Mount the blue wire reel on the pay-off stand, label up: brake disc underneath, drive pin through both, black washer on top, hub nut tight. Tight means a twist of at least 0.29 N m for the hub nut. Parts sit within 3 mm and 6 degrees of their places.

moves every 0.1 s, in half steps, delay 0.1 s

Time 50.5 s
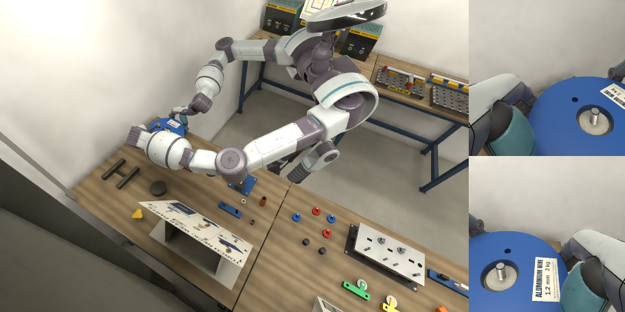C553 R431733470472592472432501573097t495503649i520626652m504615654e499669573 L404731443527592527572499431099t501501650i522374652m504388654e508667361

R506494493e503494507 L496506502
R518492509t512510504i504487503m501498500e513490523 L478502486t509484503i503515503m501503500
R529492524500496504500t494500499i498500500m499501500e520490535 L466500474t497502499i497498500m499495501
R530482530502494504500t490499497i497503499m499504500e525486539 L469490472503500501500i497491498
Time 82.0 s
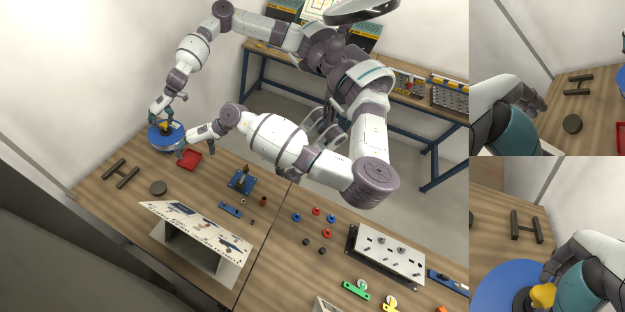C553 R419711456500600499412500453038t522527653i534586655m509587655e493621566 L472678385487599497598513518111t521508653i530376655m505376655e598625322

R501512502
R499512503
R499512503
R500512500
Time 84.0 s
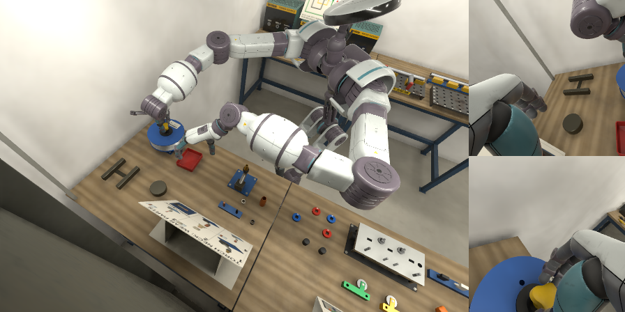C553 R419715456500600500502500600038t521527653i534585655m509586654e489637514 L472679385487599497598513518111t521508653i530376655m505376655e598625322

hold
R498500501500512500500t503513498m500495498
R498500501500516500500t501505499i499498499m500498499
R497502499500472500500t499500500i500501500m500501500
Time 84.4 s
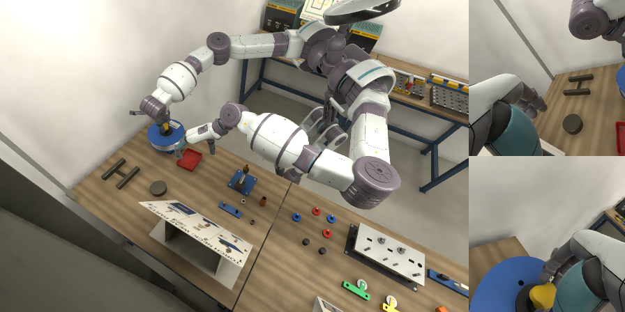C553 R419715456500600500505500600038t522526653i534585655m509586654e489637513 L472678385487599497598513518111t521508653i530376655m505376655e598625322

R497502499500418500500t500499500e491464570
R498500501501388502500e491448604
R500500500498382501500t500499500i500501500m501500500e496450614
R504502500500380500500t499498500i500502500m500502500e502460623
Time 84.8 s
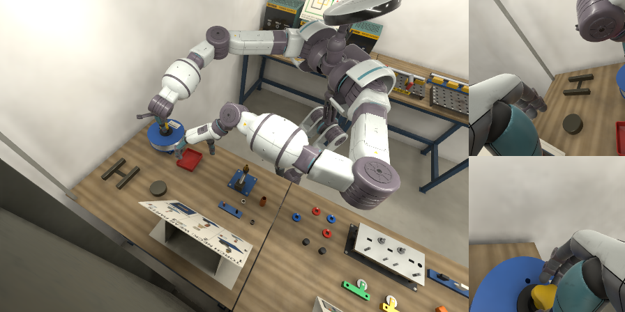C553 R418715456500600501464499593042t522524653i534586655m509587655e488632523 L472678385487599497598513518111t521508653i530376655m505376655e598625322

R502496499497380499500t499495500i500507500m500508500e508466626
R502498499497380499500t499492500i500510500m500510500e512476627
R501500502496380500500t500503500i500497500m500497500e518488624
R503500501496386500500t500509500i500495500e521496612
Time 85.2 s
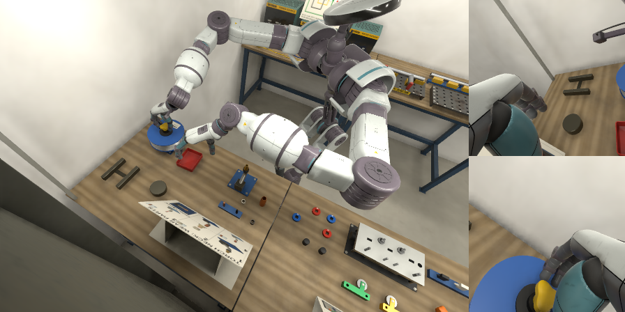C553 R418715456500600502407499536053t521520653i534592655m509594655e488625546 L472678385487599497598513518111t521508653i530376655m505376655e598625322

R500496500496392500500t501514500i500491500m500489500e522492591
R500500500496416500500t500506500m500496500e517490560
R498498501496446500500t500502499i499498499m500498499e511482533
R498498501496496500500t500514497i499493498m499493497e503482503
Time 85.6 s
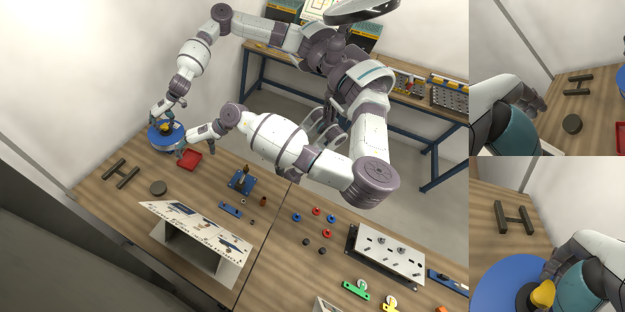C553 R419715456499600501406500465041t522526654i534587655m509588655e492623563 L472678385487599497598513518111t521508653i530376655m505376655e598625322

R500498500497546499500t501527493i498487497m499487495e494488474
R499496498497580499500t502533490i498484496m499485494e487494449
R499498498500600500500e481500421
R499496498500614500500t503533490i498484496m500485495e481502397
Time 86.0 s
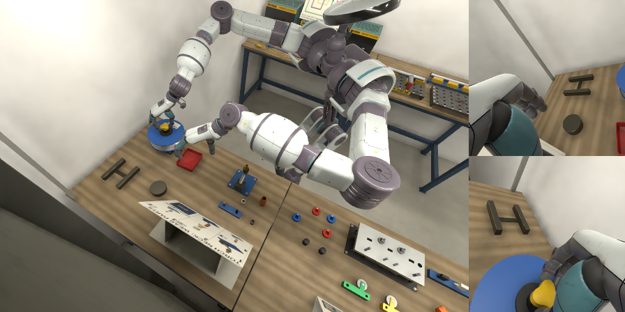C553 R419715456500600499401500484037t521528653i534585654m509586654e491621560 L472678385487599497598513518111t521508653i530376655m505376655e598625322

R498496496503620501500e482510380
R498496496503620501500e486520374
R499498498504620498500t505533490e491532372
R497496499504620498500t505525494i498489497m499489497e497540374
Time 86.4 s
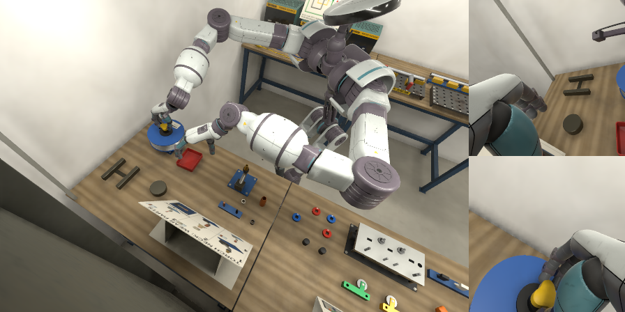C553 R419715456499600498427500568037t519528653i535584654m509586654e488625533 L472678385487599497598513518111t521508653i530376655m505376655e598625322

R497496499504620498500t502509499i499496499m500496499e504548375
R499496498504616498500t501500500i500501500m501500500e509552386
R499498498502586499500t501500500m501501500e511540414
R502500499502544499500t501500500i500501500
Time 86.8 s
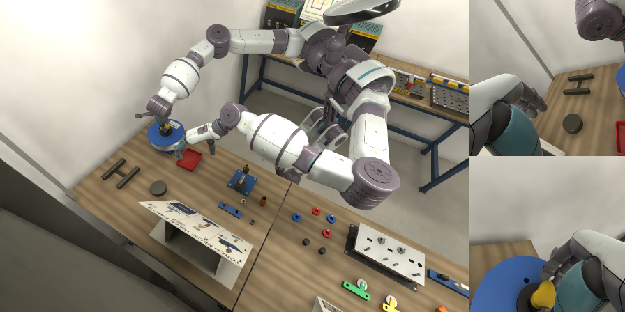C553 R419715456499600500491500600039t518526653i535585654m509587654e488632516 L472678385487599497598513518111t521508653i530376655m505376655e598625322

R500498500502476499500t501499500i500501500m499500499
R502500499500418500500t501497500i500503500m499502500
R503500501500386500500t501494500i500508500m500506500e491446604
R501498502500382500500t502493500i499510500m500510500e495442613
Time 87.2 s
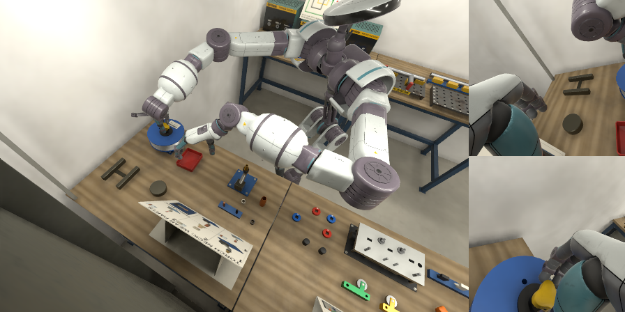C553 R419715456500600500484500599043t519525653i535587654m509589654e488632517 L472678385487599497598513518111t521508653i530376655m505376655e598625322

R501500502500382500500t502495500i499507500m500507500e502452618
R503502501497380499500t501498500m500503500e507466625
R500496500496380500500t501500500e515472628
R501498502496382500500t501504500i500498500m500499500e519488621
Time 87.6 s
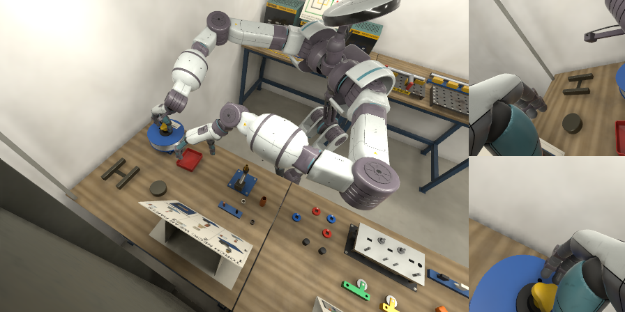C553 R419715456500600502416499554058t521519653i534596655m509598654e488622539 L472678385487599497598513518111t521508653i530376655m505376655e598625322

R501500502496388500500t501508500i500495500m500495500e520500610
R501500502496394500500t500511500i500491500m500492500e520496590
R498502501496416500500t500511500i500490500m500490500e515490561
R497498499496446500500t500503500i500495500m500490500
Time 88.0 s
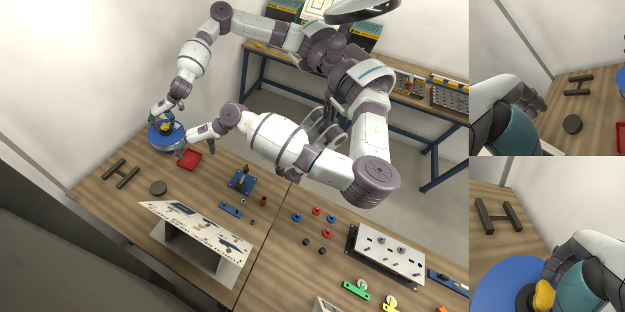C553 R419715456500600502403500478046t522525653i534592655m509593654e491620559 L472678385487599497598513518111t521508653i530376655m505376655e598625322

R497496499497500499500t500497500i500501500m500495500e501524517
R498498501497554499500t500503499i500498500m500500499e493544490
R498502501497592499500t501518496i499492498m500495497e485534454
R497500499498610501500t502530493i498485497m499489496e479514417
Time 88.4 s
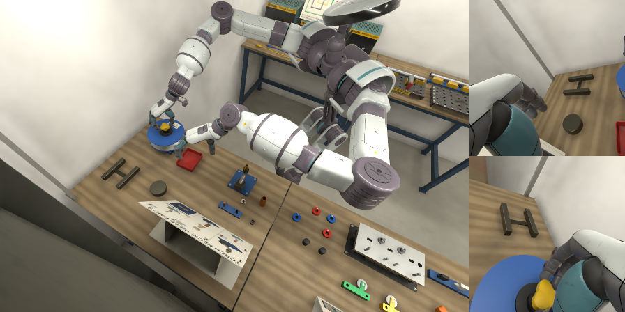C553 R419715456500600500404500471043t522525654i534588655m509588655e492623563 L472678385487599497598513518111t521508653i530376655m505376655e598625322

R498500496501618502500t503534490i498484495m499486495e478510391
R498500496503622501500t504533490i498484496m499487496e480514377
R497500497504622498500t505533490m500487496e487516367
R497500499504622498500i498484496e494520364
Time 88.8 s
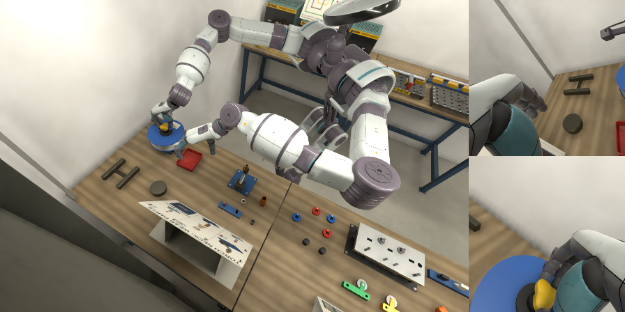C553 R419715456500600498412500548037t519528653i534586654m508586653e488626545 L472678385487599497598513518111t521508653i530376655m505376655e598625322

R497498499504622500500t504520496i499490498m500492498e500530368
R497500499504622500500t500504500i500499500m500499500e505544372
R499500498504604498500t500499500i500501500m499500500e508546395
R499500498502560499500m500501500e508528437
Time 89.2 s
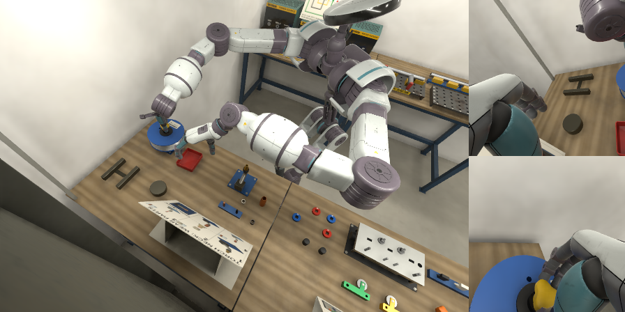C553 R419715456499600499477501597038t518528653i535586654m509586654e488632520 L472678385487599497598513518111t521508653i530376655m505376655e598625322

R500500500502522499500t501499500i499501500
Ri499501500m500500499
Rt501496499i499504499m500503499
Rt502492500i500509500m500509500
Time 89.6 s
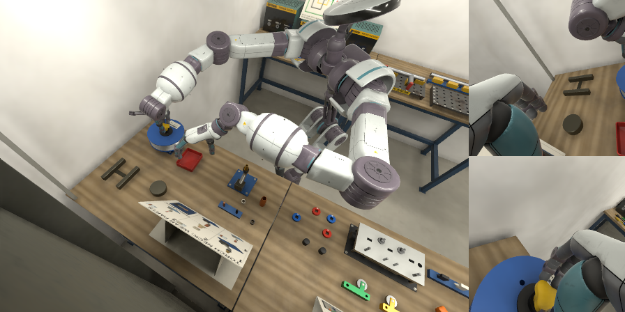C553 R419715456500600500503500600042t518526653i534588655m508588654e489636513 L472678385487599497598513518111t521508653i530376655m505376655e598625322

Rt502492500i500510500
R499500498t502496500i500506500
R498500496m501502501
Rt501501500i500499500
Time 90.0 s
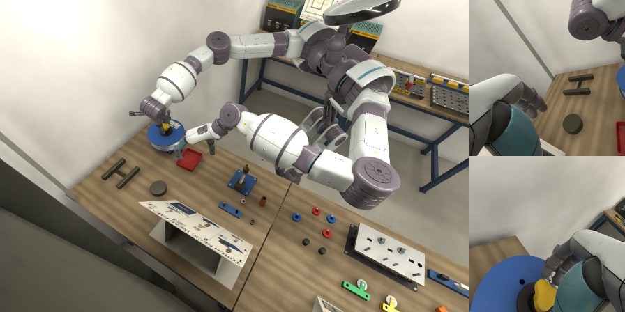C553 R419715456500600500503500600058t520518653i534597654m508596654e489636512 L472678385487599497598513518111t521508653i530376655m505376655e598625322

hold
hold
R500500500500466500500
R500500500500428500500
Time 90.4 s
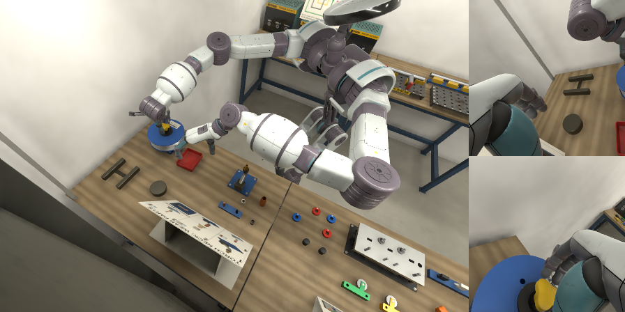C553 R419715455500600500504500600057t521519653i534596654m509597655e489636512 L472678385487599497598513518111t521508653i530376655m505376655e598625322

R499498503500400500500e490452597
R500498504498388501500e494448611
R502500504498382501500e502454623
R501498502498380501500e508464626
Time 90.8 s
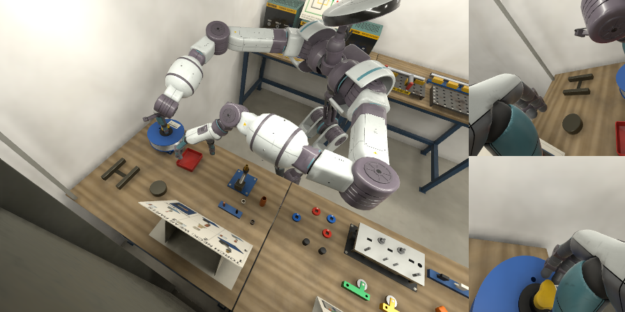C553 R418716455500600501445499584057t521519653i534596654m509597655e487629528 L472679385487599497598513518111t521508653i530376655m505376655e598626322

R501500502497380499500e512476627
R502502504497382499500t500502500i500499500m500498500e518488624
R501498502496386500500t500505500i500495500m500495500e522494613
R501496502496392500500t500509500i500492500m500491500e522492591
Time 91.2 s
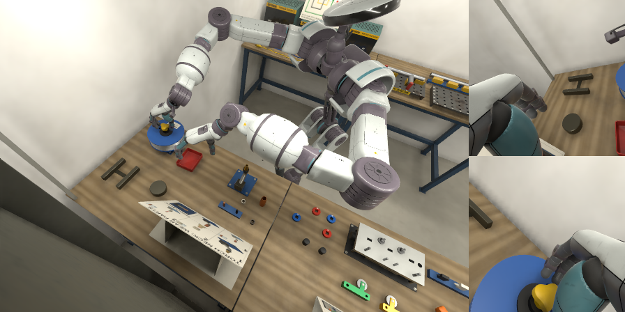C553 R419716455500600502401500516057t521519653i534596654m509597655e489623551 L472679385487599497598513518111t521508653i530376655m505376655e598626322

R501502502496416500500t500511500i500489500m500489500e515492561
R498496501496446500500t500501500i499500500m500499500e510482531
R497500499496496500500t500509498i499498499m499498498e503484501
R496496500496546500500t501520495i499493498m499493496e495486476
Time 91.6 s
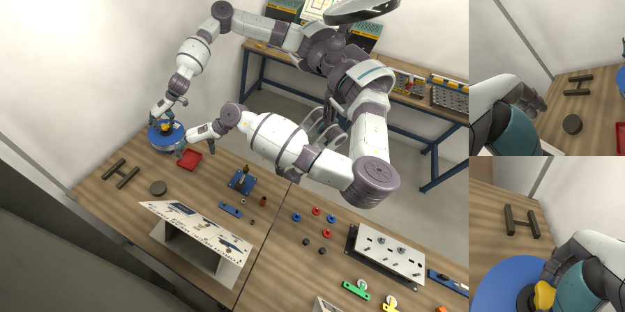C553 R419715456499600501410500456043t522525653i533589654m509589655e492619563 L472678385487599497598513518111t521508653i530376655m505376655e598625322

R500502500497578499500t503533491i499486497m499486495e488496450
R498500496500596500500m500489497e483500424
R496500495502610499500t504531492i499486497m500487497e481502398
R496500495502620499500e482512380
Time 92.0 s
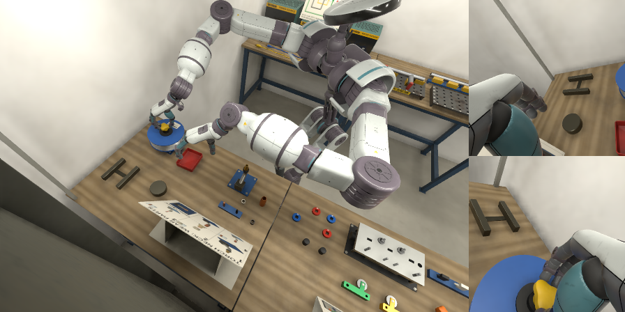C553 R419715456500600499401500510038t520528653i533586654m509586653e489619550 L472678385487599497598513518111t521508653i530376655m505376655e598625322

R497500497503622501500t505532491e486522374
R498502496504622500500m499487496e491532372
R498500496504620498500t505526494i498490498m499490497e496542372
R497500495504620498500t502510498i499496499m500496499e504552375
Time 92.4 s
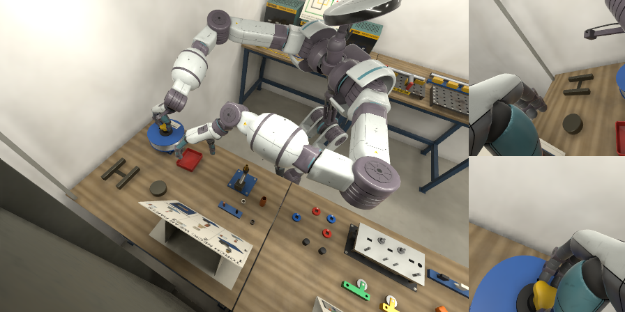C553 R419715456499600499441501581038t519528653i534586654m509586653e487625527 L472678385487599497598513518111t521508653i530376655m505376655e598625322

R498500496502616499500t500499500i500499500m501500500e510556383
R498502496502590499500i501500500m501500500e511548409
R499502498502550499500t501498500i501500500m500500499
R501504497502482499500i500501500m500499499
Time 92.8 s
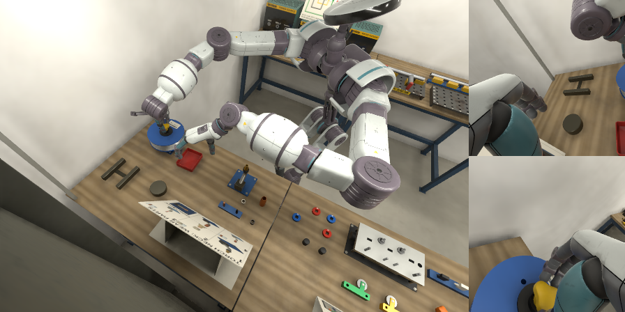C553 R418715456499600499503501600041t518526653i534587654m509589654e489632512 L471678385487599497598513518111t521508653i530376655m505376655e598625322

R501500497502424499500t500497500i500503500m500500499e492460563
R502498499501390502500t501494500i499507500m500504500e491442599
R505500502500382500500t502493500i499509500m500507500e495446613
R501498502498380501500t502495500i500506500m500508501e501452621
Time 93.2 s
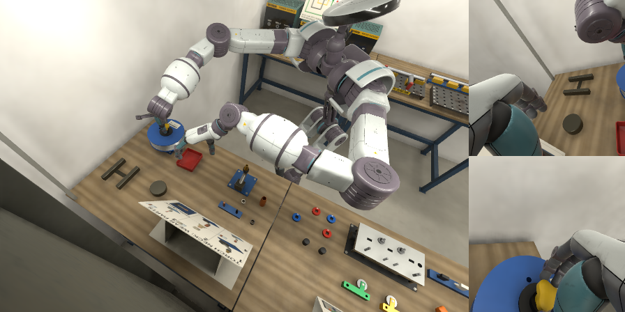C553 R418716455500600501466499594047t519523653i534590654m509591653e488628520 L472678385487599497598513518111t521508653i530376655m505376655e598626322

R499500503497380499500m500504501e506462623
R501502502497380499500t501500500e512476625
R501500502497382499500t501503500i500499500m500499500e517488622
R501498502496388500500t501507500i500496500m500496500e519496612
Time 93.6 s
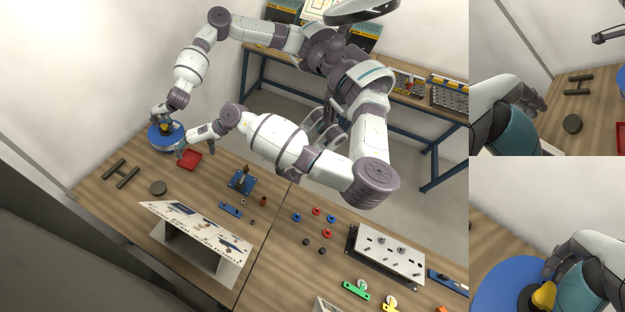C553 R419716455500600502407500537058t521519653i534596654m509598654e488620543 L472678385487599497598513518111t521508653i530376655m505376655e598625322

R499498503496394500500t500510500i500492500m500492500e520496595
R499502503496414500500t500511500i500490500m500490500e514492564
R496496502496442500500i500490500m500489500e511492539
R498500501496494500500t500501500i499501500m500500499e502520519
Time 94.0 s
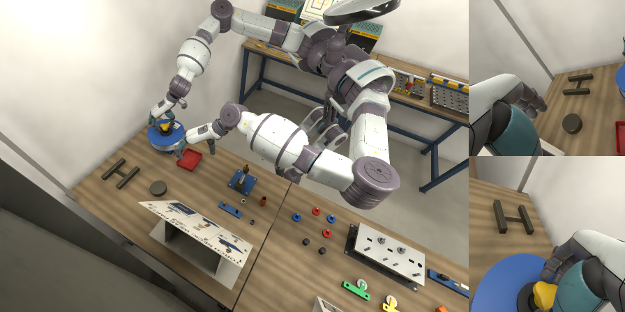C553 R419716455499600502406500465043t522527653i534589654m509591654e492618560 L472678385487599497598513518111t521508653i530376655m505376655e598625322

R496500500496552500500t500512497i499498499m500497498e493544494
R496504502497590499500t502525493i498493498m499492496e484540457
R495498498500610500500t503530491i499487497m499488496e481516421
R495498498500618500500t503527492e481506392
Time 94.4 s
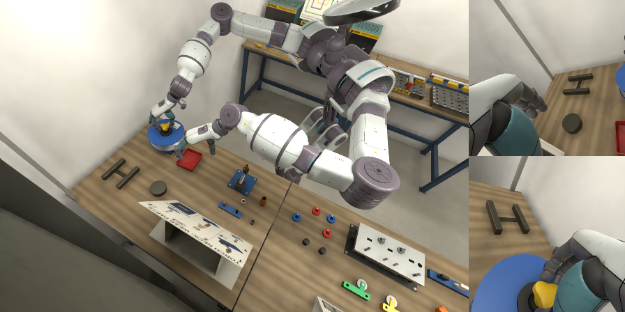C553 R419716456500600500401500486039t521529653i534588654m509589653e491623560 L472678385487599497598513518111t521508653i530376655m505376655e598626322

R495498498503622501500t503531491i498484496m500486496e481514379
R493496499503622501500e487522372
R496498500504622500500e492522365
R496496500502622499500t503521495i499490498m500491498e500526368
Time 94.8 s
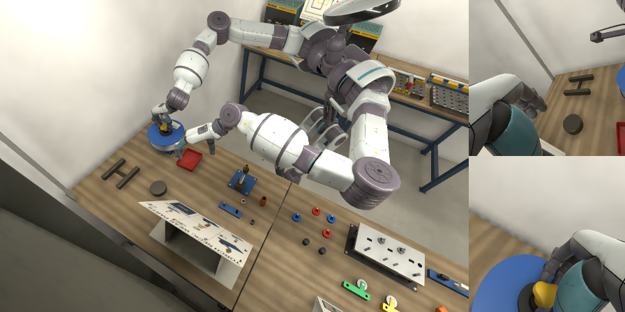C553 R419716456500600499422501563037t520529653i534586654m509587653e487626538 L472679385488599497598513518111t521508653i530376655m505376655e598626322

R497498499504622498500t501505499i500498499m500498499e506542371
R499496498504612498500t501500500i500501500m500501500e510550388
R500498500504580498500t501500500i500501500e510538418
R500498500503546501500t501499500i500501500m500500499
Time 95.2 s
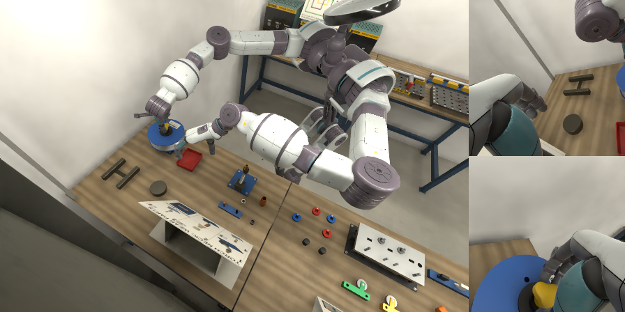C553 R419716456500600499493501600039t520528653i534587654m509589654e488633515 L472678385487599497598513518111t521508653i530376655m505376655e598625322

R500496500503520501500m500501500
Rt501497500i499504500m500503500
Rt501491500i499508500m500508500
R502500499500500500500t501490500i499510500
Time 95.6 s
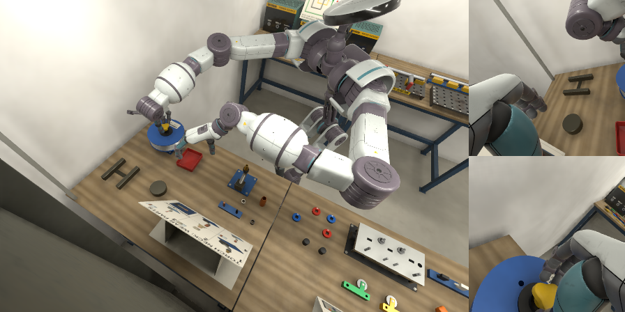C553 R419715456500600500514500599043t520526653i534589654m509591654e489636509 L472678385487599497598513518111t521508653i530376655m505376655e598625322

Rt501494500i500505500m500504500
Rt500499500
hold
hold
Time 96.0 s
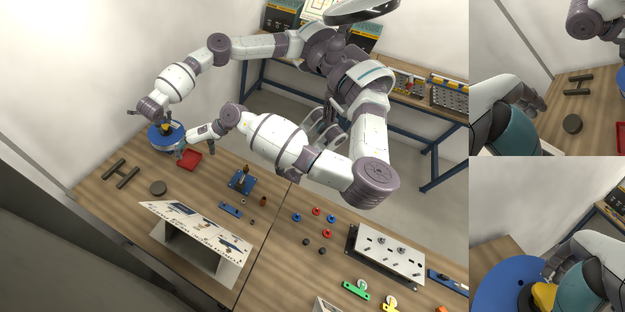C553 R419715456500600500514500599058t521518653i534597654m509597654e489636509 L472678385487599497598513518111t521508653i530376655m505376655e598625322

hold
R501500502
hold
hold
hold
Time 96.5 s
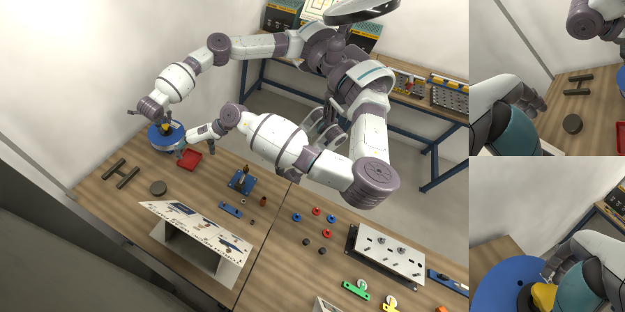C553 R419715456500600501514500599058t521519653i534597654m509597654e489636509 L472678385487599497598513518111t521508653i530376655m505376655e598625322

R498500501500454500500
R498502501500408500500e488456583
R501500502500382500500e491444608
R503496501498380501500e496446614
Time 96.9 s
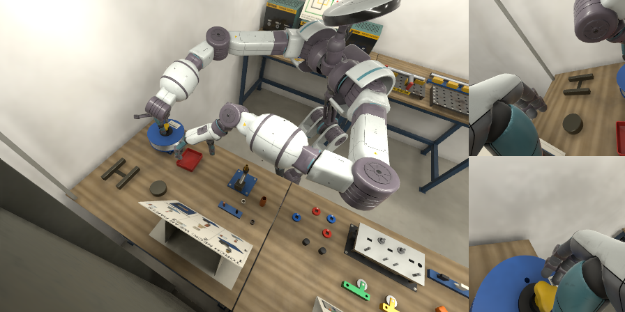C553 R418716456500600501474499597058t521519653i534597654m509597654e488632517 L471678385487599498598513518111t521508653i530376655m505376655e598625322

R502496499498380501500e501454621
R502500499497380499500e507466625
R502502499497380499500e512478627
R500494500496382500500t500502500i500499500e518482624
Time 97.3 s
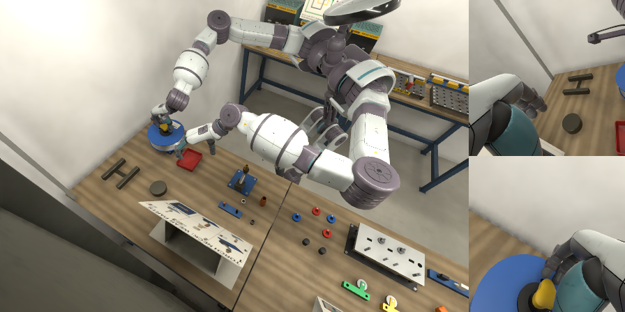C553 R419716456500600501411499545058t521519653i534597654m509597654e488623539 L472678385487599497598513518111t521508653i530376655m505376655e598626322

R503502503497386499500t500506500i500495500m500496500e518498611
R501498502496392500500t500509500i500492500m500492500e521494592
R500496500496416500500t500511500i500490500m500489500e517488560
R498496501496446500500t500509500i500490500m500490500e511492537
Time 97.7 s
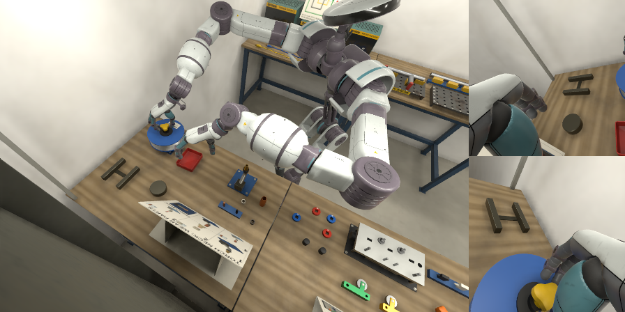C553 R419716456500600502405500470046t521525653i534591654m509592654e491621559 L472678385487599497598513518111t521508653i530376655m505376655e598626322

R500502500496498500500t500503499i500501500m500501500e501526517
R498502501497554499500t501514497i499497499m500498499e494544492
R498500501497592499500t503526493i498491498m500492497e485534454
R498500496500610500500t504530492i498487497m499489496e479516417
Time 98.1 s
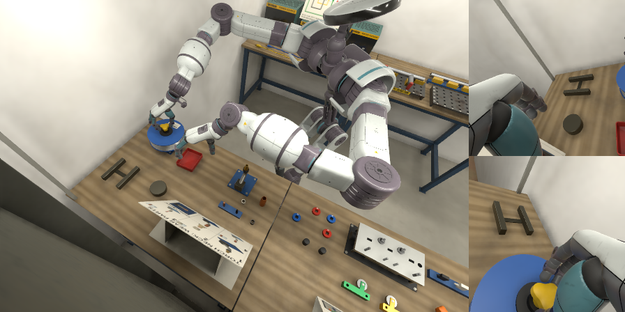C553 R419715456500600500402500480040t520527653i533588654m509589654e492624563 L472678385487599497598513518111t521508653i530376655m505376655e598625322

R498500496501618502500t504532491i499484497m499486496e478510391
R497498497503622501500i499483496e481514379
R497500497504622500500e488516369
R497500497504620500500t505532491i498485496e492520365
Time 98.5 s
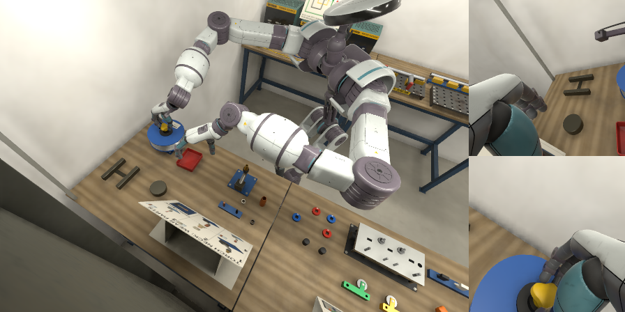C553 R419715456500600498418501557038t520528653i534587654m508587654e488627545 L472678385487599497598513518111t521508653i530376655m505376655e598625322

R497498497504620500500t503520496i499491498m500492498e500528368
R497500497504620498500t501504500i500499500m500499500e507544373
R499500498504608498500t501500500i500501500m500501500e512546389
R501500497502576499500t501500500
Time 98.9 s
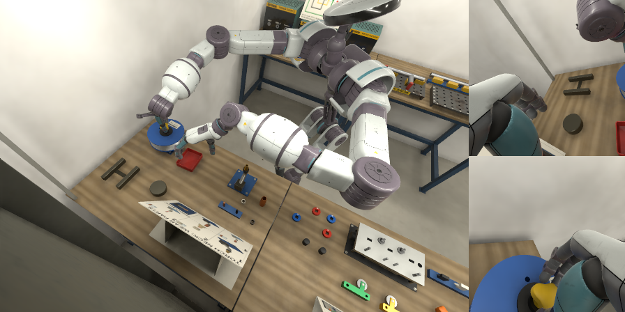C553 R419715456500600499487501599040t519527653i534587654m508588654e488633521 L472678385487599497598513518111t521508653i530376655m505376655e598625322

R501500497503526501500t501500500i500501500
R500500500503458501500t501499500m500500499
R500500500500406500500t501496500i500504500m500503500e490458582
R501500502500384500500t501492500i500508500m500508500e491446608
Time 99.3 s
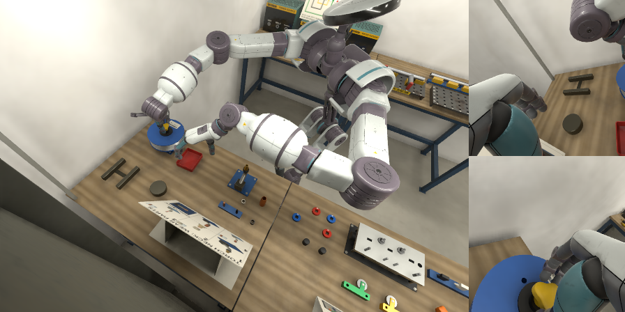C553 R419716455500600501488499599043t520526653i534590655m508590654e489636514 L471678385487599497598513518111t521508653i530376655m505376655e598625322

R501500502500380500500t501493500m501510500e497450616
R503502501498380501500i500504500m501506500e504462622
R500498500497382499500m500501500e510470626
R500498500496382500500e514478626
